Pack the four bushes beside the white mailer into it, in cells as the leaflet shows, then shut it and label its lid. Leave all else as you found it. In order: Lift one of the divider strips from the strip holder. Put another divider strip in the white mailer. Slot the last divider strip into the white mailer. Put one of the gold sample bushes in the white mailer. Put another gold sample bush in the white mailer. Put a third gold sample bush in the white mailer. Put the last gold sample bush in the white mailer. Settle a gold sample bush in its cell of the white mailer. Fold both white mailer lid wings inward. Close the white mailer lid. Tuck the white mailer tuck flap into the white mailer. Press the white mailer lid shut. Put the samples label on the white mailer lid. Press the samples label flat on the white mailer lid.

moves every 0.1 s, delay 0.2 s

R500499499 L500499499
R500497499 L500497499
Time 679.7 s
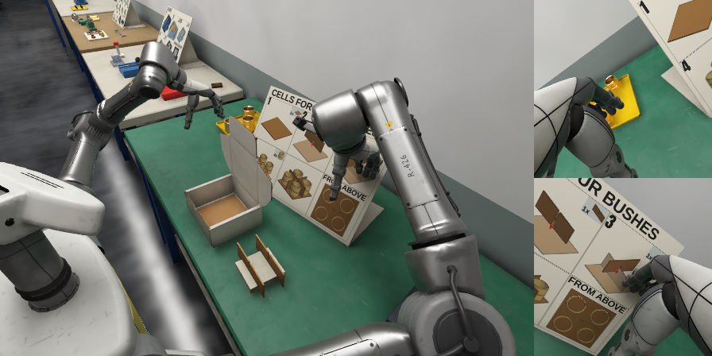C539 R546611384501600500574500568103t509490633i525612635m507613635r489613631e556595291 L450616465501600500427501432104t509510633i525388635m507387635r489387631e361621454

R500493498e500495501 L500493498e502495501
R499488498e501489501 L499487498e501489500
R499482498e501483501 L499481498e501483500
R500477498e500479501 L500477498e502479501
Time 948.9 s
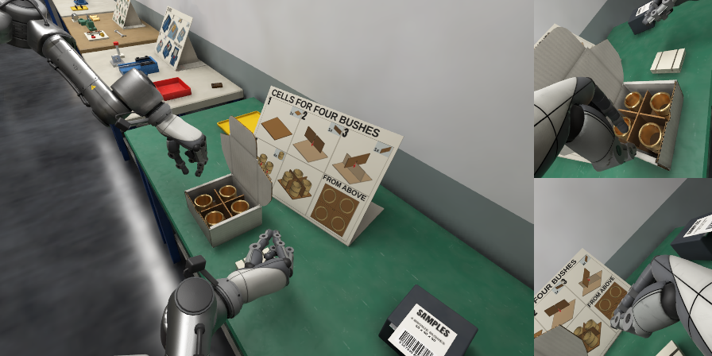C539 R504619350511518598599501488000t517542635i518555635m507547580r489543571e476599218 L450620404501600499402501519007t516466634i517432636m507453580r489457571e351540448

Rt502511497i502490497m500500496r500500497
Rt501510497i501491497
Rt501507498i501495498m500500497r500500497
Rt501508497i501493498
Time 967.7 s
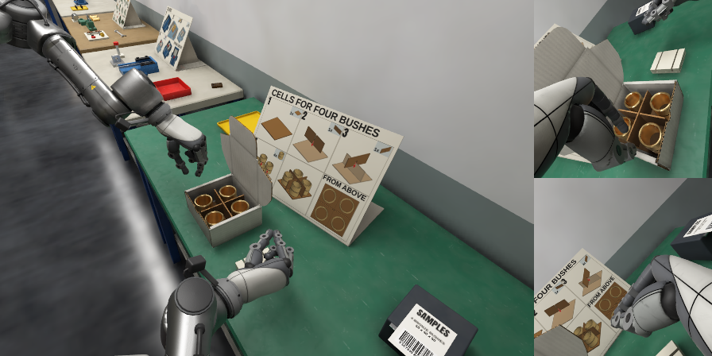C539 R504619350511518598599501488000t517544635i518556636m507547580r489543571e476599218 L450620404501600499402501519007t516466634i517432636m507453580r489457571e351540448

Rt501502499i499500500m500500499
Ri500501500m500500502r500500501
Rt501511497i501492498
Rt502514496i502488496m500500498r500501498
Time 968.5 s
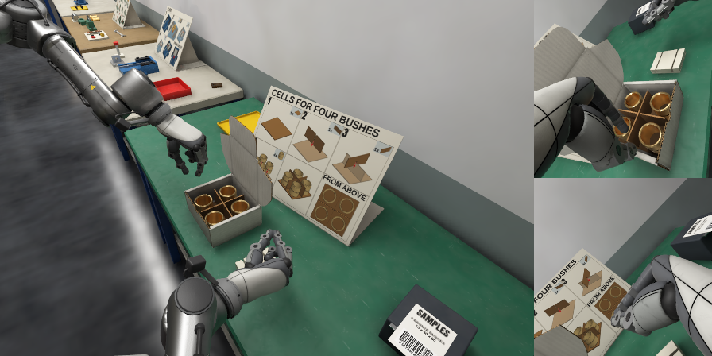C539 R504619350511518598599501488000t517544635i518555636m507547575r489544567e476599218 L450620404501600499402501519007t516466634i517432636m507453580r489457571e351540448

Rt501506498i501496499m500500503r500500503
Rt501506498i501496499m500500504
Rt501503499i500499500m500500503r500500502
Rt501510497i501492497m500500501r500500501
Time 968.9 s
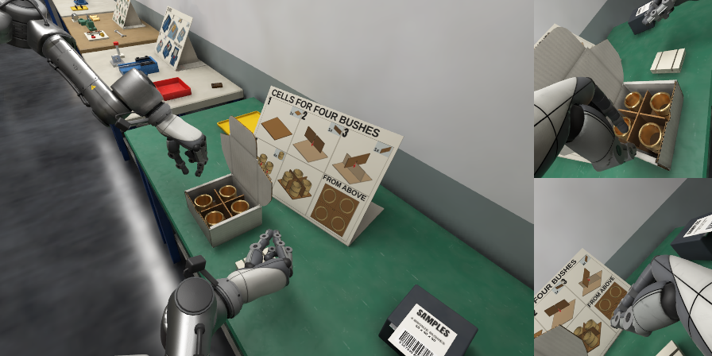C539 R504619350511518598599501488000t517543635i518555636m507547576r489544568e476599218 L450620404501600499402501519007t516466634i517432636m507453580r489457571e351540448

Rt501512497i501490497m500500497r500500498
Rt501507498i501495499r500500497
Rt501503499i500501500m500500499r500500499
Rt501505498i501498499m500500502r500500502
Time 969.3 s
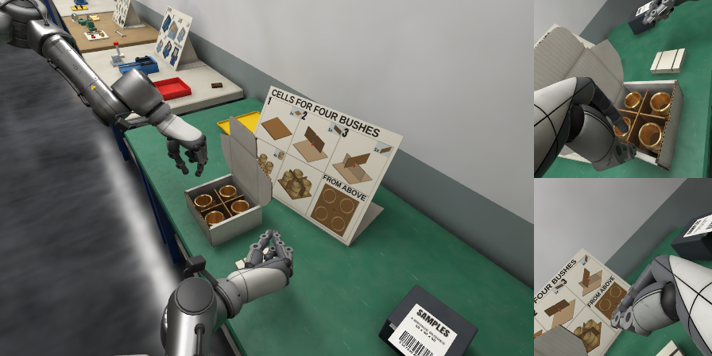C539 R504619350511518598599501488000t517543635i518555635m507547576r489544568e476599218 L450620404501600499402501519007t516466634i517432636m507453580r489457571e351540448

Rt501503499i500499500m500500503r500500503
Rm500500503r500500503
hold
Rt501512496i501492497m500501500r500499500
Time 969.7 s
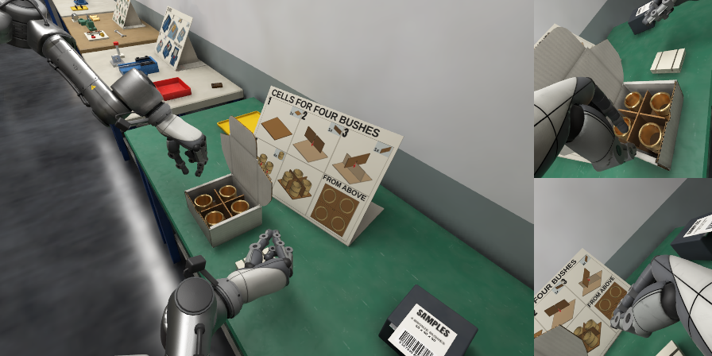C539 R504619350511518598599501488000t517542635i519555636m507547578r489544569e476599218 L450620404501600499402501519007t516466634i517432636m507453580r489457571e351540448

Rt501513496i501490496m500500497r500500497
Rt501508498i500495499
Rt501503499i500501500
Rm500500501r500500501
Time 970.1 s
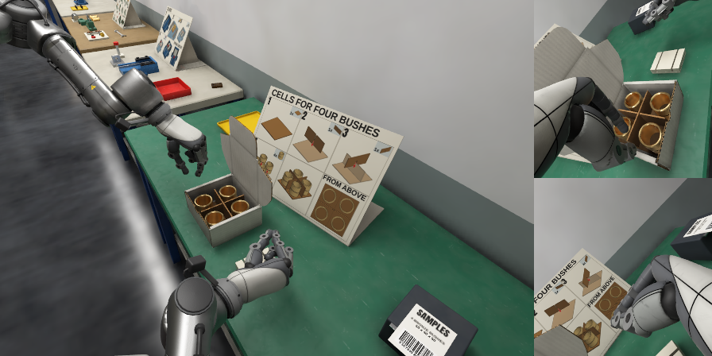C539 R504619350511518598599501488000t517543635i518554635m507547577r489544569e476599218 L450620404501600499402501519007t516466634i517432636m507453580r489457571e351540448

Rm500500503r500500503
hold
Rm500500502
Rm500500501r500500501
Rm500500501
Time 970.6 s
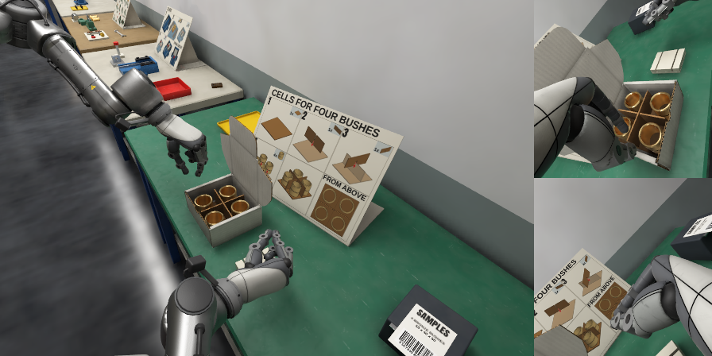C539 R504619350511518598599501488000t517542635i518554635m507547579r489544570e476599218 L450620404501600499402501519007t516466634i517432636m507453580r489457571e351540448

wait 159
Rt501505499
hold
hold
Rt501504499
hold
hold
hold
hold
hold
hold
hold
hold
hold
hold
hold
hold
hold
hold
Ri500499500
hold
Rt501511497i501492498m500500499r500500499
Rt502513496i502489496m500500496r500500497
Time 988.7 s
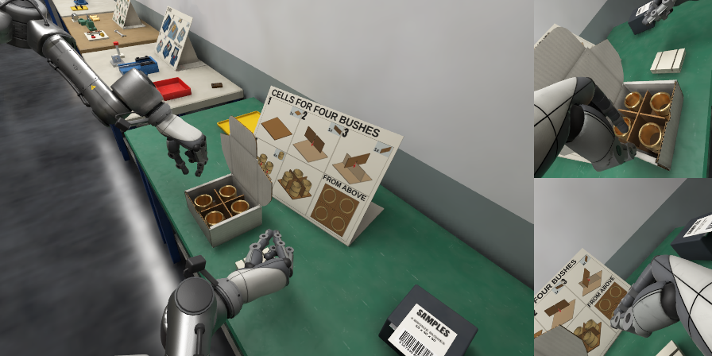C539 R504619350511518598599501488000t517543635i518556636m507547580r489544571e476599218 L450620404501600499402501519007t516466634i517432636m507453580r489457571e351540448

Rt502512496
Rt501503499i500500501m500500497r500500497
Rm500501500r500500499
Rm500500502r500500502
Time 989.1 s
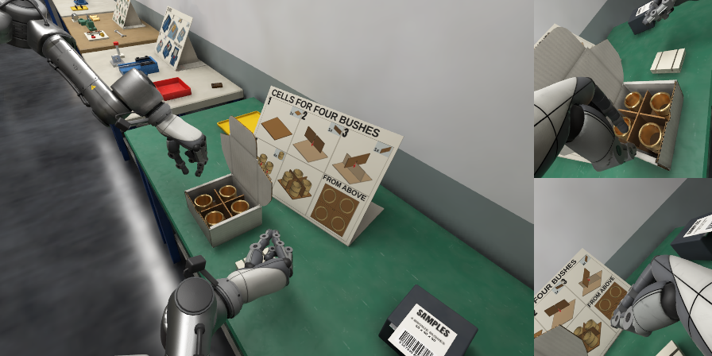C539 R504619350511518598599501488000t517543635i519554635m507547576r489544568e476599218 L450620404501600499402501519007t516466634i517432636m507453580r489457571e351540448

Rt501509497i501494498
Rt501511497i501492497m500499500r500500501
Rt501509498i501493498m500500498r500500498
Rt501503499i500501500m500500499r500500499
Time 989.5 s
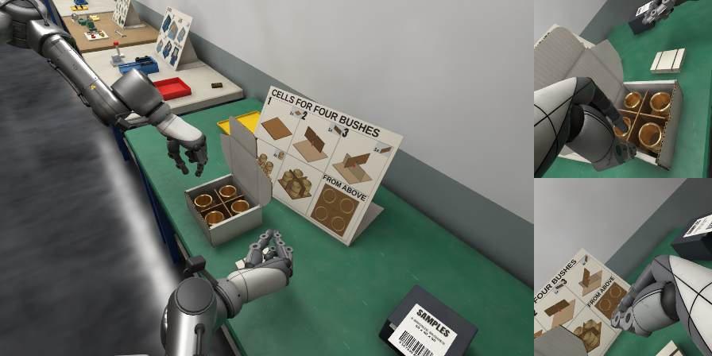C539 R504619350511518598599501488000t517543635i518555635m507547578r489544570e476599218 L450620404501600499402501519007t516466634i517432636m507453580r489457571e351540448

Ri500501500m500500501r500500501
Rm500500503r500500502
Rr500500502
Rm500500502
Rr500500501
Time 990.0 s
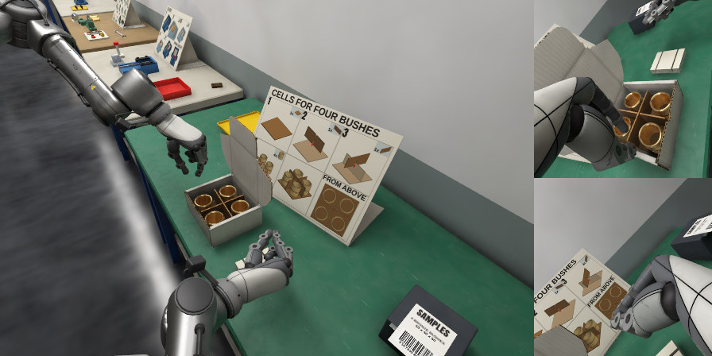C539 R504619350511518598599501488000t517542635i518554635m507547578r489544570e476599218 L450620404501600499402501519007t516466634i517432636m507453580r489457571e351540448

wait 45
L499500500500499500500t500501501i500501500
L502501500500494500500t500498501i500504500
L505504500500489500500t500497500i500505499
L507506500500485500500t501486496i502514496m500500498r500500498
L508507499500482500500t500497499i500502499m500500501r500500499
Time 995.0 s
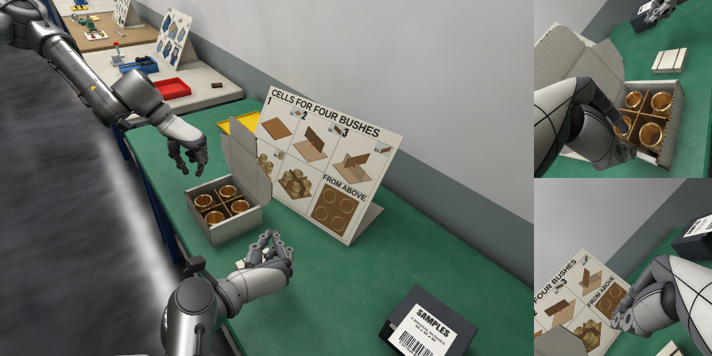C539 R504619350511518598599501488000t517542635i518554635m507547580r489544571e476599218 L450621404501600499401501516007t516466635i517433636m507453580r489457571e351542448

L508507497501481499500t500501501i500497501m500500501r500500501
L507506496501480499500i499493502m500500501r500500501
L507506493501480500500
L506506491500480500500t500501500e519519491
